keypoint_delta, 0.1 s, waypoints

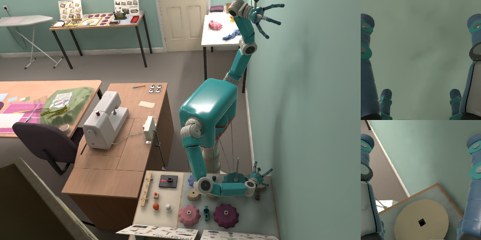R 386 1438 904, 56 38 74, 41 65 -64, 126, tips 0 -73 123, 72 0 123, 0 90 113, -90 0 113. L 391 527 1149, 73 13 -67, -56 -46 -69, 126, tips 0 73 123, 73 0 123, 0 -73 123, -73 0 123. Base. Camera 2326, -8 70 71, 99 11 0

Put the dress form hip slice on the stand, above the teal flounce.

R500504500t500500500i500500500m500500500r500500500 L500500500 B500500500
